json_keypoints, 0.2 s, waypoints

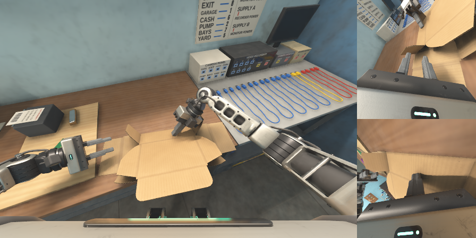R 398 16 36, -32 58 -75, 14 -75 -65, 0. L 320 260 79, 50 -81 -32, -68 -14 -72, 31. Base. Head 0 52. Camera 114 0 497, 62 0 -79, 0 -100 0
{"right": {"points": [436.5, -54.2, 125.5, 396.6, 23.1, 42.3, 399.4, 8.1, 29.4]}, "left": {"points": [261.0, 356.9, 116.9, 303.3, 256.3, 60.8, 337.6, 263.2, 97.2]}, "base": [0.0, 0.0, 0.000], "head": [-0.002, 0.906]}

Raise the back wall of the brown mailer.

{"right": {"points": [435.8, -52.9, 116.0, 395.3, 22.5, 31.3, 398.5, 7.3, 18.7]}, "left": {"points": [261.6, 356.5, 117.1, 303.9, 256.1, 60.7, 338.4, 263.0, 96.9]}, "base": [0.0, -0.1, 0.000], "head": [-0.013, 0.904]}
